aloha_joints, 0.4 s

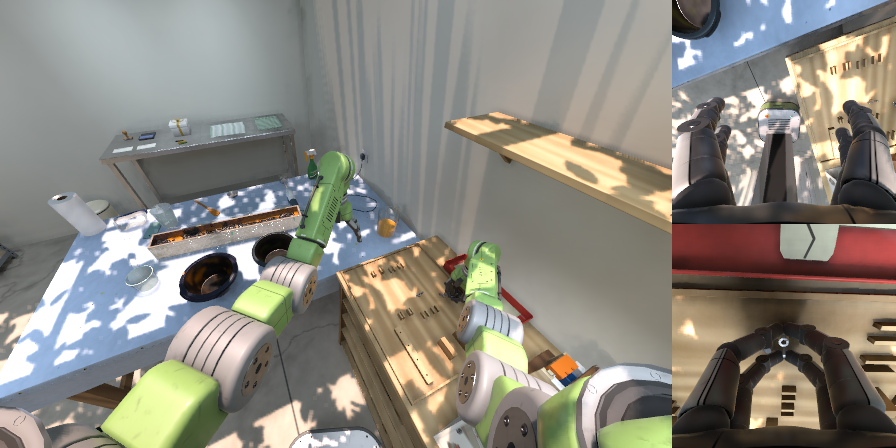R joints 33 34 17 33 149 100 -87, 542 -499 29, 0 0 -100, -92 -40 0, 0, tips 19 -7 146, 18 7 146, -18 7 147, -18 -8 146. L joints -23 67 -12 63 107 162 -140, 636 -38 293, 0 0 -100, 0 -100 0, 126, tips 18 74 147, 18 -74 147, -18 -74 147, -18 74 147. Torso joints 835. Base. Camera 119 -8 837, 73 -4 -69, -6 -100 0
[-0.401, 1.162, -0.204, 1.096, 1.876, 2.829, -2.435, 1.00, 0.018, 0.074, 0.147, 0.018, -0.074, 0.147, -0.018, -0.074, 0.147, -0.018, 0.074, 0.147, 0.578, 0.599, 0.289, 0.570, 2.601, 1.747, -1.527, 0.00, 0.019, -0.007, 0.146, 0.018, 0.007, 0.146, -0.018, 0.007, 0.147, -0.018, -0.008, 0.146, 0.835, 0.000, 0.000, 0.000]

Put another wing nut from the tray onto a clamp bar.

[-0.401, 1.162, -0.204, 1.097, 1.875, 2.829, -2.436, 1.00, 0.018, 0.074, 0.147, 0.018, -0.074, 0.147, -0.018, -0.074, 0.147, -0.018, 0.074, 0.147, 0.579, 0.558, 0.358, 0.601, 2.564, 1.828, -1.565, 0.00, 0.018, -0.002, 0.144, 0.018, -0.002, 0.143, -0.018, -0.004, 0.142, -0.018, 0.003, 0.141, 0.835, 0.000, 0.000, 0.000]
